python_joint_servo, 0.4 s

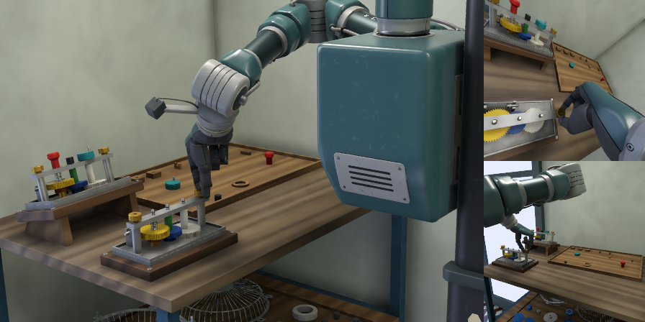R joints 103 22 -107 123 -113 100 -45, 443 -17 93, 0 0 -100, 82 -57 0, 1, tips 11 35 123, 16 57 124, 7 45 63, -10 44 55, -22 43 51. Torso joints 632. Camera -472 955 518, 62 -73 -27, -77 -64 -3
arm.servo_j([1.794, 0.382, -1.867, 2.150, -1.965, 1.745, -0.784])
arm.gripper.move(0.001)
arm.move_thumb(0.011, 0.035, 0.123)
arm.move_index(0.016, 0.057, 0.124)
arm.move_middle(0.007, 0.045, 0.063)
arm.move_ring(-0.010, 0.044, 0.055)
arm.move_little(-0.022, 0.043, 0.051)
torso.move(0.632)

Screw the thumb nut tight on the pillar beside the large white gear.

arm.servo_j([1.794, 0.382, -1.867, 2.149, -1.965, 1.744, -0.785])
arm.gripper.move(0.000)
arm.move_thumb(0.017, 0.050, 0.118)
arm.move_index(0.018, 0.045, 0.119)
arm.move_little(-0.021, 0.042, 0.051)
